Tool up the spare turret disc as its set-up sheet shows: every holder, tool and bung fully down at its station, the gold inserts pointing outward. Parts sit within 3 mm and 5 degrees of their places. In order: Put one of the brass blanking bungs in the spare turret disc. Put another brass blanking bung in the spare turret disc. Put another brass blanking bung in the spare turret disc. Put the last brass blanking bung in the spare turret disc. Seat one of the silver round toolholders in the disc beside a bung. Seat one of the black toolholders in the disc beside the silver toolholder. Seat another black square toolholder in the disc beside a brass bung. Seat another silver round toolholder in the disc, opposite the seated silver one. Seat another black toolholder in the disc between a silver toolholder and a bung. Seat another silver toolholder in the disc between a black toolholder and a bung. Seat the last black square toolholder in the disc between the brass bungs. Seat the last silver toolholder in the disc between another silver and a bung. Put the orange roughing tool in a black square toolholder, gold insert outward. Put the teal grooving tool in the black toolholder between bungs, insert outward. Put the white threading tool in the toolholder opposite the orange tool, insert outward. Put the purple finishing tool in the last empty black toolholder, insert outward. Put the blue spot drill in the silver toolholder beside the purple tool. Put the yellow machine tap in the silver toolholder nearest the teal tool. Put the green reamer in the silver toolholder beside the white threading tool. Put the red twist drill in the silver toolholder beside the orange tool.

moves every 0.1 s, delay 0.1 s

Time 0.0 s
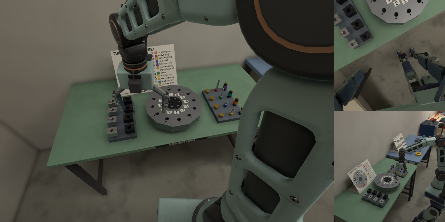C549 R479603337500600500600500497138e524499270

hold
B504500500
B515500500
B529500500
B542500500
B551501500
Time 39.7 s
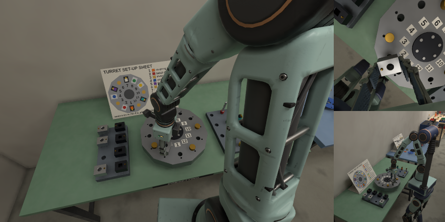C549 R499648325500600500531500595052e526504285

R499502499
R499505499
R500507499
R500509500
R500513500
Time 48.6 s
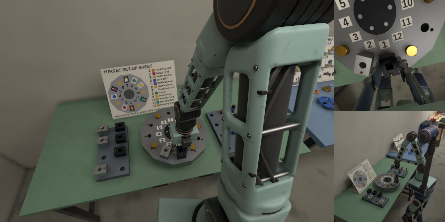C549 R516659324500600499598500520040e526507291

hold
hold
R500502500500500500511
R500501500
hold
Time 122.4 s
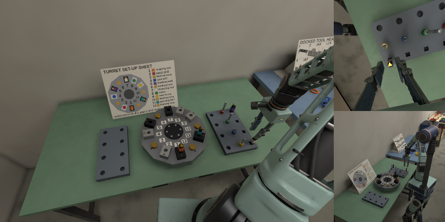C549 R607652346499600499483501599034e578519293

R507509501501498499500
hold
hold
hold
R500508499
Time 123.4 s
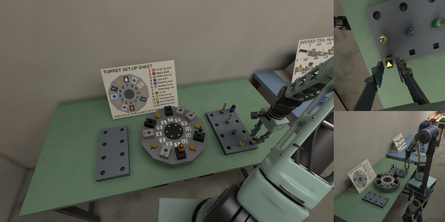C549 R612666346500600499480501598034e585528298

R499507500
R500502500
hold
R500499500500500500475
hold
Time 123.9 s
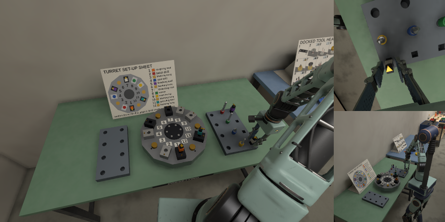C549 R612671346500600499480501598034e586530300

R500500500
hold
hold
hold
R500496500
R500490500
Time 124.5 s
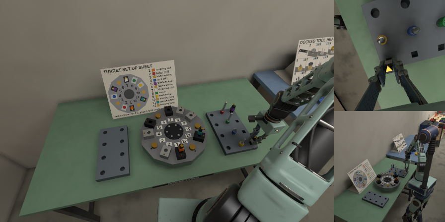C549 R612670346500600499480501598020e586530300

R500478500
R499469500
R494463502500502500500
R487462505500506500500
R474465511500511501500
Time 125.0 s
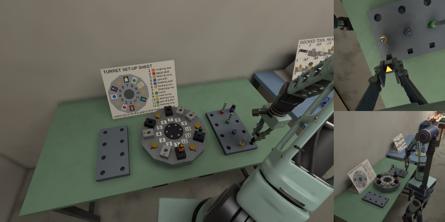C549 R611658346500600500482500598019e581522295

R462469515499515501500
R453474518499519500500
R447477520500521500500
R444481521500523500500
R444485521500523501500
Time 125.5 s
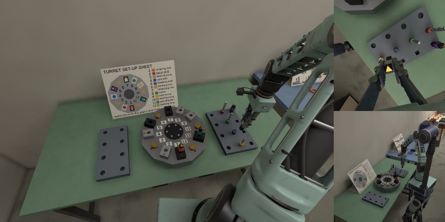C549 R589641354500600499512500599019e564513294

R446489521500522501500
R446490521500523501500
R445493521500523501500
R444496521500523500500
R444499521500523500500
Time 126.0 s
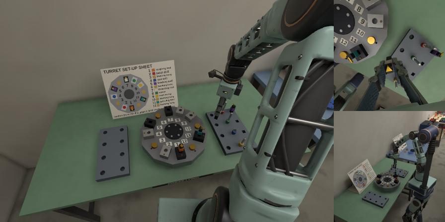C549 R559635366500600499553501585019e549511298

R444500522501523501500
R445501521501523501500
R445503521500523500500
R443505521500523500500
R445506520501522500500
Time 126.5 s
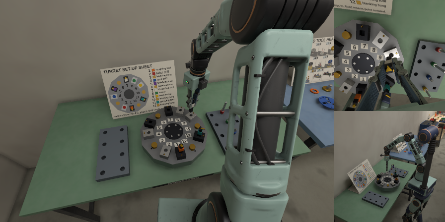C549 R528636377500600499584500554019e535515307

R453507518501520500500
R461507515501517501500
R474508510501511501500
R485508506501506501500
R494506502
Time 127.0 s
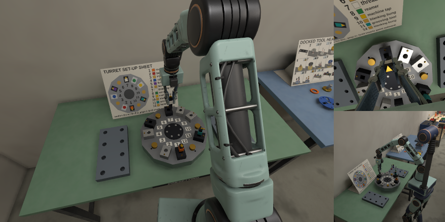C549 R505640386501600499597500523019e522523314

R498503501500501500500
R500501500
hold
hold
R501502500
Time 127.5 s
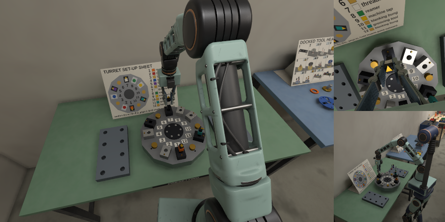C549 R503642387500600499598500520019e520525315

R501504499
R500506499
R500508500
R500512500
R500515500
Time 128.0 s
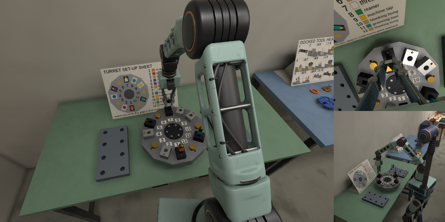C549 R503645387500600499598500520020e520526317

R500513500
R500508500
R500503500
R500502500
hold
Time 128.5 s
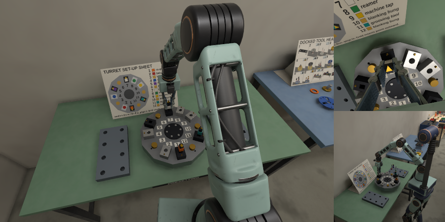C549 R503650387500600499598500520019e520528319

hold
R500502500500500500512
R500501500
hold
R500498500
R500498500
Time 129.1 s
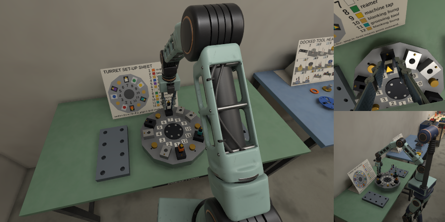C549 R503650387500600499598500520032e520528319

R500497500
R500493500
R500486500
R500471500
R501459500500500500503
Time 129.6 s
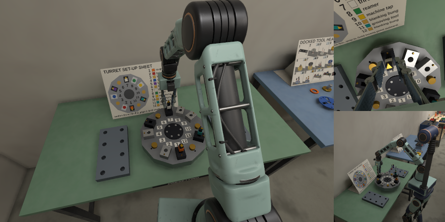C549 R503645387500600499598500520032e520526317

R507458501
R516466501
R530474504
R543480506
R554486508
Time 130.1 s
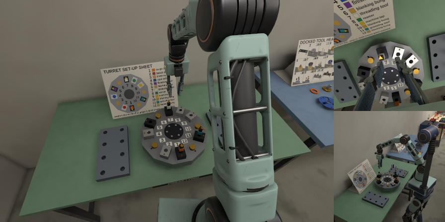C549 R513626388500600500598500520035e525519310

R562491509
R565497509
R564501510
R563507509
R563511509
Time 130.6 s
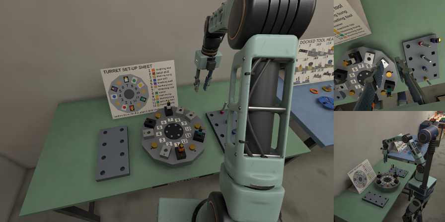C549 R547623393499600499598501520035e538520312

R563515509
R565519509
R564524509
R562528509
R555531508
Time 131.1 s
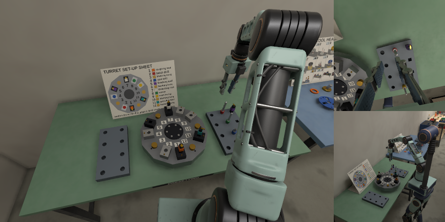C549 R582634398499600499598501520035e555531320

R545533507
R531537505
R517538504
R507530502
R502518501
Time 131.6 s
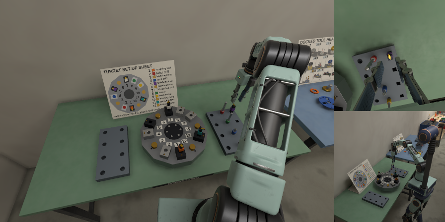C549 R600653401499600498598501520035e567548327

R499508500
hold
hold
hold
R500508500
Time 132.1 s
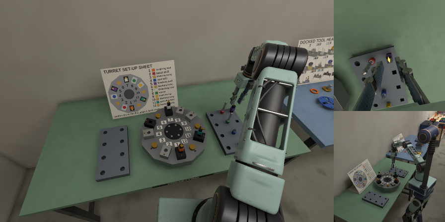C549 R600656401500600499598500520035e568550328

R500517499
R500526499
R500531500501500500500
R500526500
R500515500
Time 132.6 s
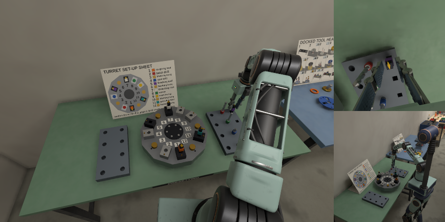C549 R600668400500600499598501520035e569556330

R500506501
hold
hold
R500500500500500500474
hold
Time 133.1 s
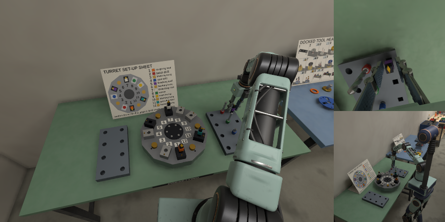C549 R600671401500600500598500520035e569558331

hold
hold
hold
hold
R500495500
R500487500
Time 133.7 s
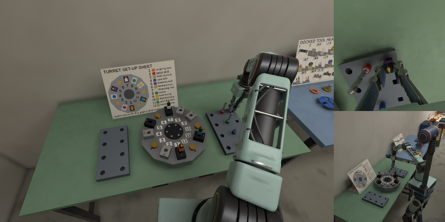C549 R600671401500600500598500520020e569558331

R500473500
R500461500
R500450499
R498446499
R493445498499498500500
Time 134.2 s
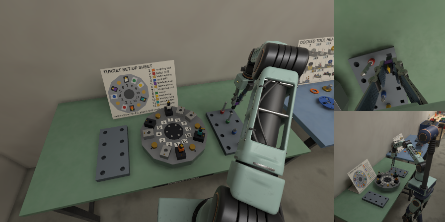C549 R600654401500600500598500520019e567549327

R485446496499496500500
R471455491500493500500e480466486
R458462488500490500500
R447471485499487500500
R441478483499485500500
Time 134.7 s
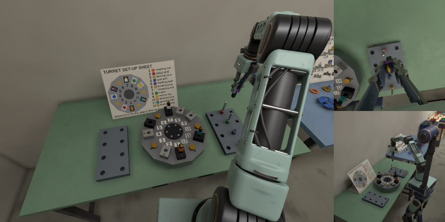C549 R588628397500600501595500530019e558531319

R438486482499484501500
R437492482499485501500
R439498483499485500500
R439502483499485500500
R438506482500485501500
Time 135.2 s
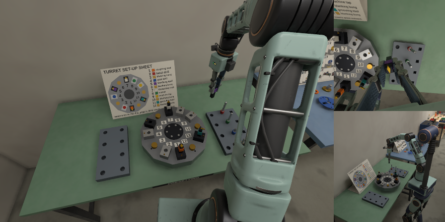C549 R555622387501600500583500556019e545516307

R438509482500485501500
R439512483499485500500
R437515483499484500500
R438516482500485500500
R438517482500485501500
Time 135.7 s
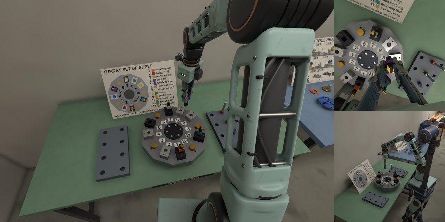C549 R521627378501600499563500578019e534513303

R440517482500485501500
R440518482500485501500
R447516485500487501500
R456514488500489501500
R469513492500492501500
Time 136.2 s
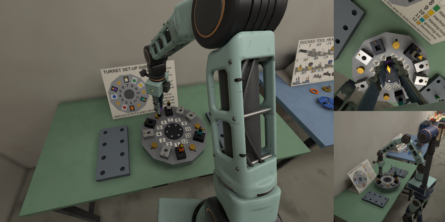C549 R489637368501600499539500592019e522516306

R482511495500496500500
R492507497
R498503499
R501501500
hold
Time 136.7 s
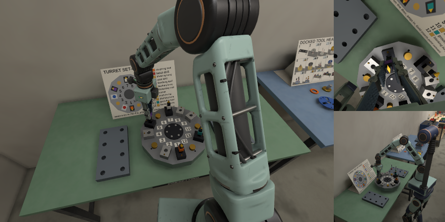C549 R479642365500600499532500595019e517518308

hold
hold
R500501500
R500504499
R500506499
R500508500
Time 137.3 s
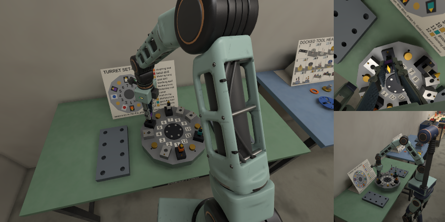C549 R479643365500600499532501595019e517519308

R500511500
R500514500
R500513500
R500509500
R500504500
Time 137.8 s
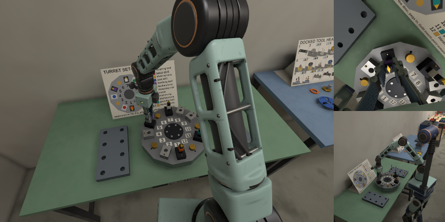C549 R479650365500600499532501595019e516522311

hold
hold
R500501500500500500512
hold
R500500500
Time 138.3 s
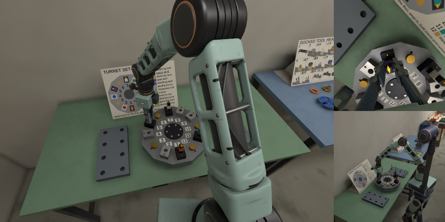C549 R479651365500600500532500595025e516522312

hold
R500498500
R500497500
R500492500
R500485500
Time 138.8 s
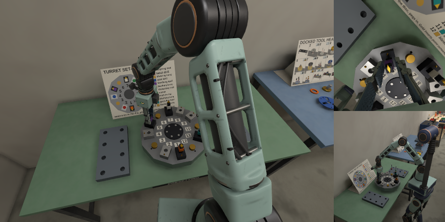C549 R479650365500600499532500595032e516522311

R500471500
R501460500500500500504
R507461500
R516471499
R530484498
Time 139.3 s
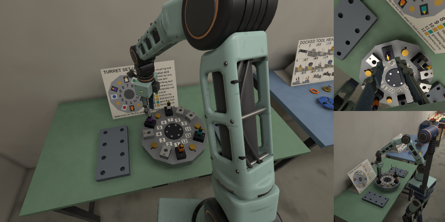C549 R481633365500600500532500595036e520515304

R544492498
R556499498
R562505498
R564511498
R563515498
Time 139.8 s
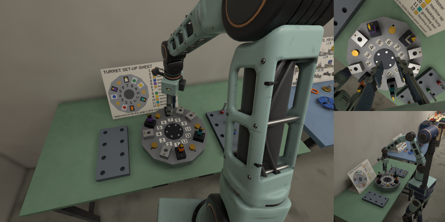C549 R509631364500600500532500595036e531509297

R566520497
R565523497
R565525497
R564525498
R565526498
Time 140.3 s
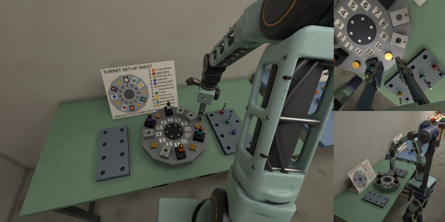C549 R545643363499600499532501595036e544511299

R564525498
R564524497
R564522497
R556519497
R545515498
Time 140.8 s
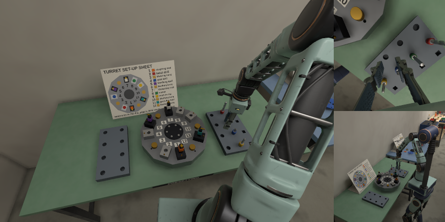C549 R580656361499600499532501595036e563520305

R531510499
R518505500
R508501500
hold
R500500500
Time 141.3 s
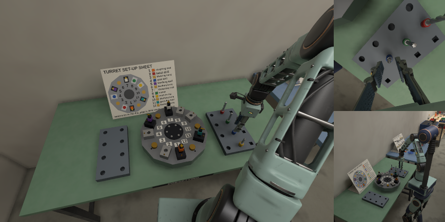C549 R592660361499600500532501595036e571525306

hold
R500501500
R500507500
R500514499
R500522500
R500526500
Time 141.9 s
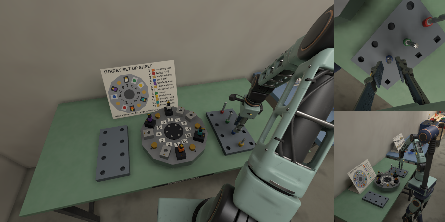C549 R592663361500600500532501595036e572526308

R500521500
R500513500
R500506500
hold
hold
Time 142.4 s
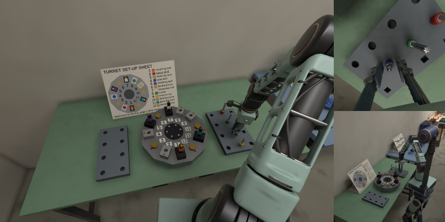C549 R592673361499600499532501595036e574532312

R500499500500500500474
hold
R500500500
hold
hold
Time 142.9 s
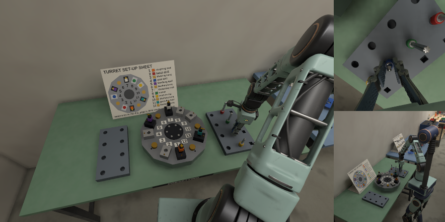C549 R592673361500600500532501595021e574532312

hold
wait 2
R500496500
R500490500
R500479500
R498470499e489482488
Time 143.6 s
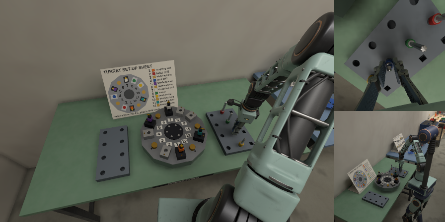C549 R592669361500600500532501595021e574530311

R494464499
R486463499
R473462498
R461463496
R451465495
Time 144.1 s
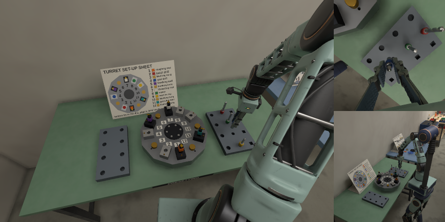C549 R583650360500600500532500595021e565518302

R445468494
R442472494
R442476494
R442482495
R441488494
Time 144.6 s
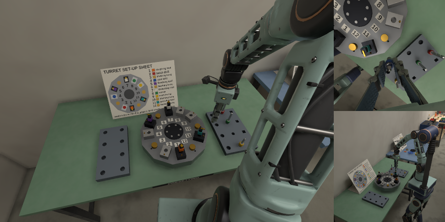C549 R553634357500600500532500595021e548507291

R442494494
R443498494
R443502494
R442506495
R443509495
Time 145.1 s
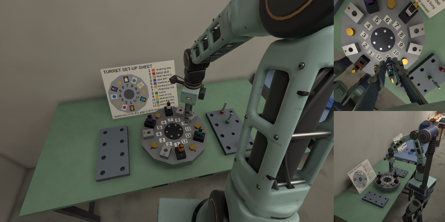C549 R521632353501600499532500595021e537505288

R442511495
R442512494
R444512494
R450512495
R459512495
